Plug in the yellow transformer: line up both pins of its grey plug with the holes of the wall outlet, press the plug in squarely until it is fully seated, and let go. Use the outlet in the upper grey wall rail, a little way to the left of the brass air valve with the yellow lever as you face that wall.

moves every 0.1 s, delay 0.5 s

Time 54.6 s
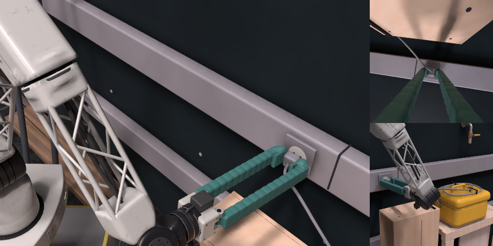C540 R562674420577513562437502578035e419559405

hold
hold
R499496508500496499500
R500496508500493499500
R502496507500492500500
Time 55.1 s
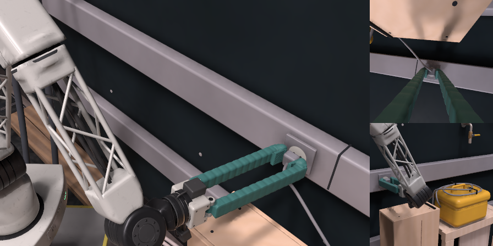C540 R562674421581515557442502582035e415556411

R502496506500492499500
R503497506501493498500
R503497506501494498500
hold
hold
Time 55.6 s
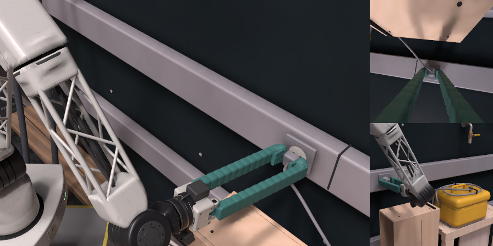C540 R562674421578516560439502579035e416557409

R501497507501500499500
R501497507
hold
hold
R501497508500502500500
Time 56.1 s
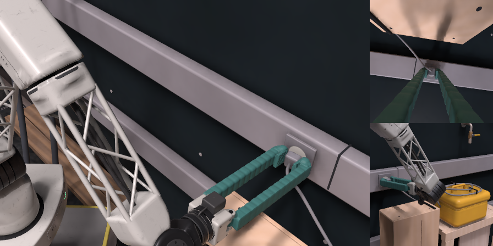C540 R563673420570516569430502571035e422561403

R500497509500505500500
R499496511500507500500
R498497511500506500500
R497497511499505500500
R497497511499503501500
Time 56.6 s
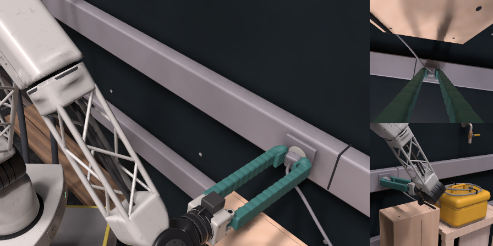C540 R563673420571515569430502572035e422561403

R498497510500499501500
R499497509500494500500
R501497508500492499500
R501497508500493499500
R502497507500493499500
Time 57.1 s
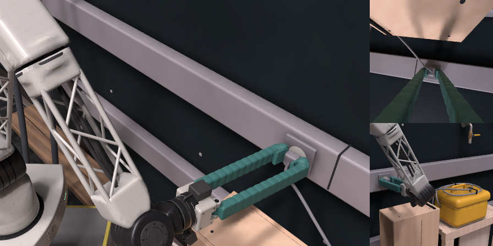C540 R563673421580515558441503580035e416556410

R502497507500494499500
R501497508500498499500
R500497509500504499500
R499497510500506500500
R498497511500505500500
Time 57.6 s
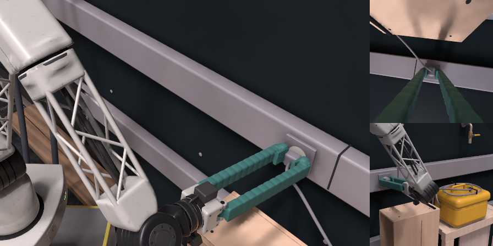C540 R563673421575517564435502576035e419559407

R497497512500504500500
R497497512500504500500
R497497511
hold
hold
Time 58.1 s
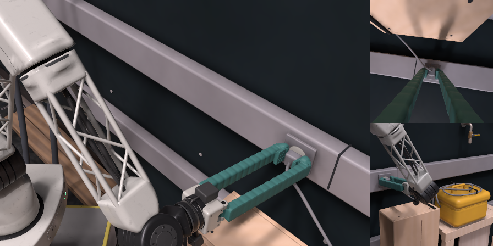C540 R563673422577517561438502578035e416557410

R498497510499496500500
R499497509499494500500
R501497508500493499500
R501498508501494498500
R502498508500494499500
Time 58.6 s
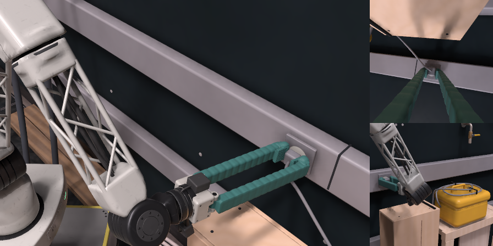C540 R563673422581517556442502582036e414555413

R502498506500494499500
R502498505500495499500
R501499505501497498500
R500499505500497499500
R500500504500496499500
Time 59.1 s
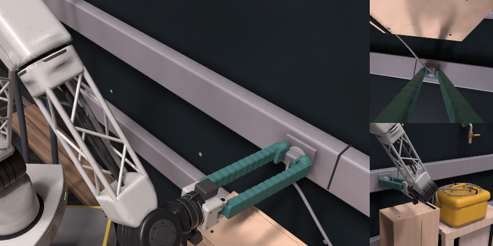C540 R564673422576517563436502576035e418558408

R500500503500496499500
R500500502501497499500
R500500502500498499500
hold
hold
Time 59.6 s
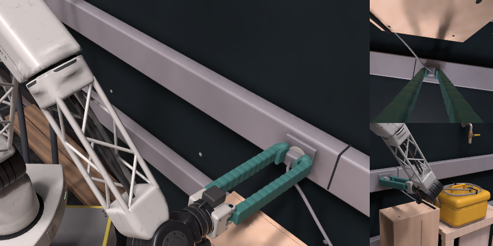C540 R564673422571517568430502572035e422561404

hold
hold
R499500500499498500500
R499501499499497500500
hold
hold
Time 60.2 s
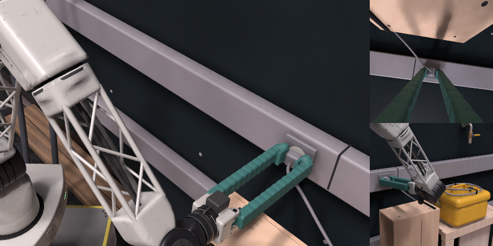C540 R564673422569515570429502570035e424562403

hold
R499501500
hold
hold
R500500500500500500500
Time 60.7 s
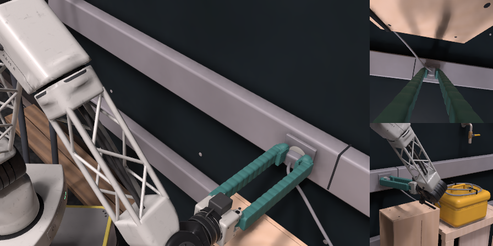C540 R564673422568515572427502568035e425563402

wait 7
R500500500500500500514
R500500500500500500513
hold
hold
hold
hold
R499499499
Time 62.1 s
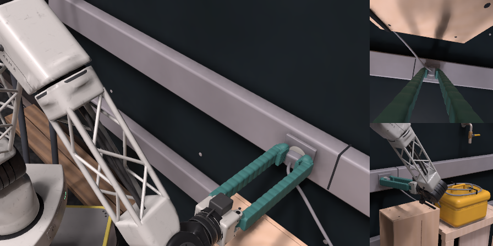C540 R564673422568515572427502568035e425563401

R495499496502500498500
R491498492503501497500
R490498490504501496500
R491495490505501496500
R497498489505501497500
R501497490505500497500
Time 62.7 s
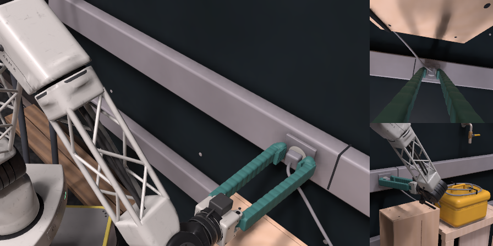C540 R564673421568515572427502568048e425563401

R505499491504500497500
R506500492503500497500
R504500496
hold
hold
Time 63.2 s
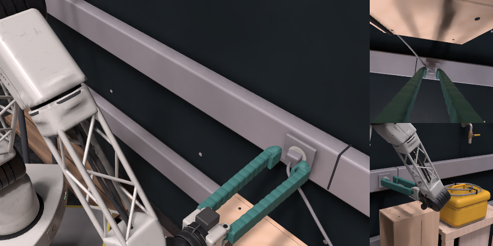C540 R560671416570505571429501570048e427567394

R500500500501501500460
R501500501501500500460
R503500502500500500460
R503500503
R502499504
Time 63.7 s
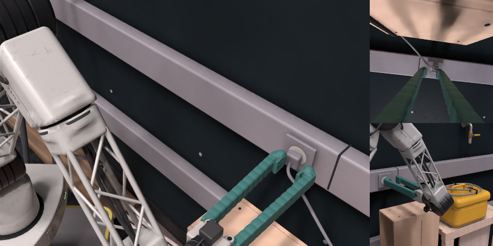C540 R562671413570501572428501570048e430569391

R501499504500501500460
R502499504500501500463
R504499505
R505500505500502500500
R507500504
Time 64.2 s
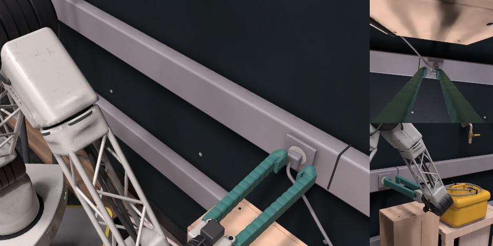C540 R563671414570500571429500570041e430569391

R509500505
R510499505
R511499506499503500500
R512499508500504500500
R512499510500504500500
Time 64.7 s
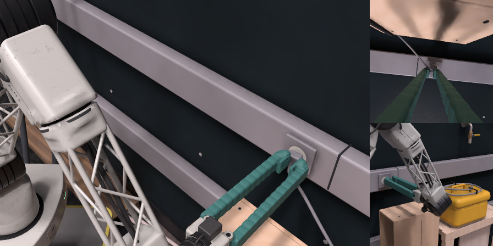C540 R561671416570500571429500570015e430569392

R501501501500500500500
hold
R503500501
R503500501
hold
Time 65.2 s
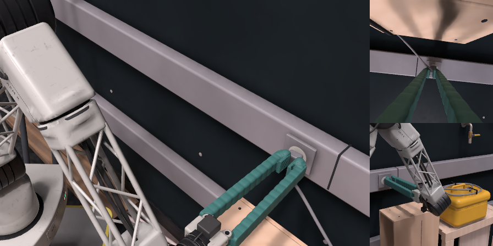C540 R561671416570500571429500570011e429568393

R503499500
hold
R503499501
R502499503500503500500
R502499505500504500500
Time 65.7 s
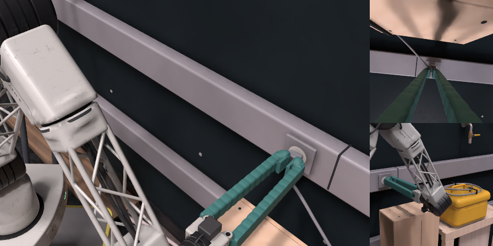C540 R561671416569500572428500569008e430569392

R502498507500504500500
R502498509500503501500
R501498510500503501500
R502498512
R504498512500502500500
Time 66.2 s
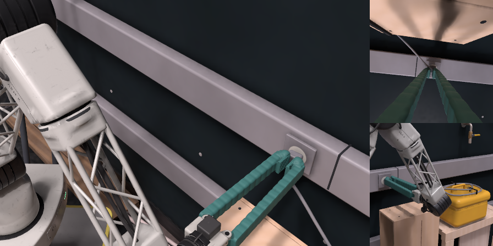C540 R561671416570500572428500570008e429568393

R505498511
R505498510
R506498511
R506498512
R506498511
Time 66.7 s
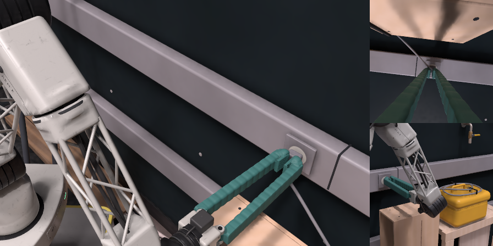C540 R560671418573500568432500573007e427566395

hold
R507498512
R508498513
hold
R508498513
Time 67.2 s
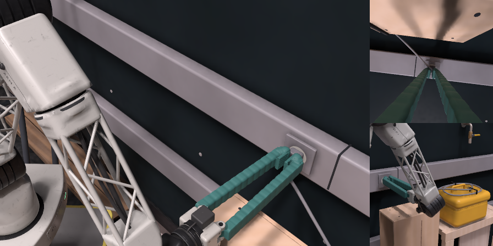C540 R561671419573500568432500573006e427566397

hold
hold
R505498508
R503498504500501500534
R503498503
R503498504
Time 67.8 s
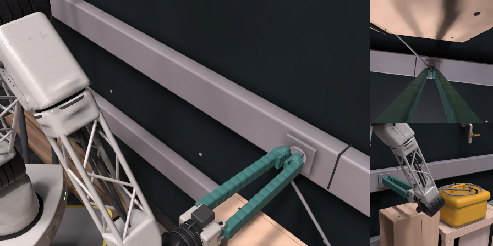C540 R561671419573501568432500573006e427566397

R503498503
hold
hold
R502499506501500500500
hold
R500500500
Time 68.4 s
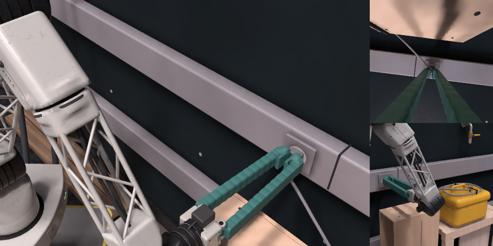C540 R561671419573501568432501573009e427565397

hold
R498499497500501500509
R494497493
R488495488500500500517
R481493483
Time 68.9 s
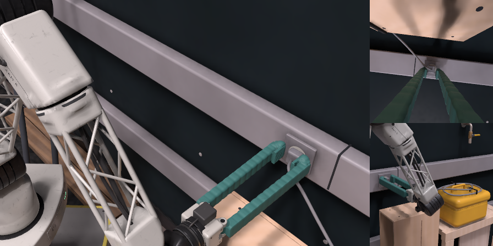C540 R562670421573500568432500573040e427565398

R476491480500499500520
R475490479
R477491479500499500508
R480493482
R484495485
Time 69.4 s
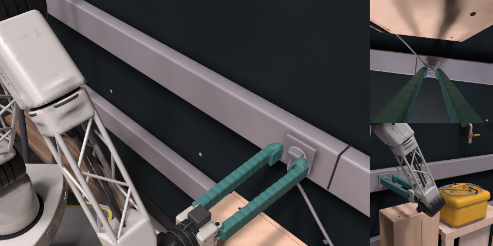C540 R559670417574500567433500574045e425565396

R491496492
hold
hold
hold
hold
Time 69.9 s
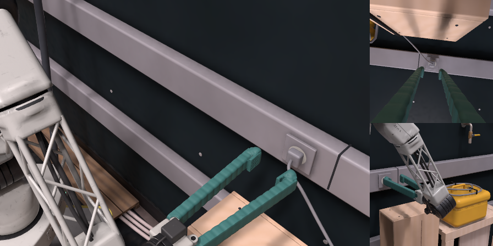C540 R546665405574501567433500574070e415562392

hold
hold
hold
hold
hold
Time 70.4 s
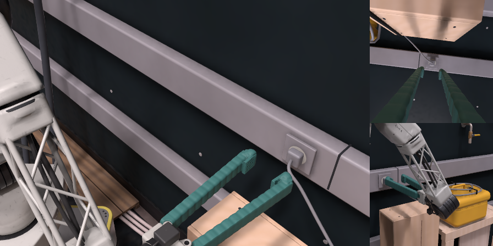C540 R544664404573500568432500573070e414562392

hold
hold
hold
hold
hold
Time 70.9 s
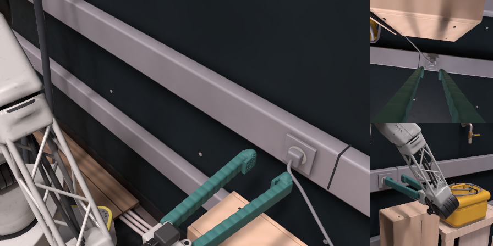C540 R544664404573500568432500573070e414562392

hold
hold
hold
hold
hold
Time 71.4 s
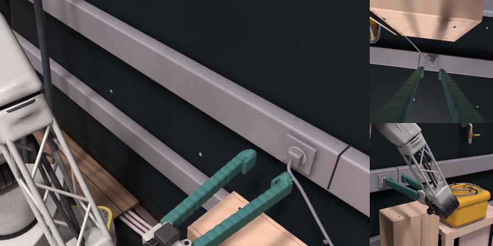C540 R544664404573500568432500573070e414562392

done
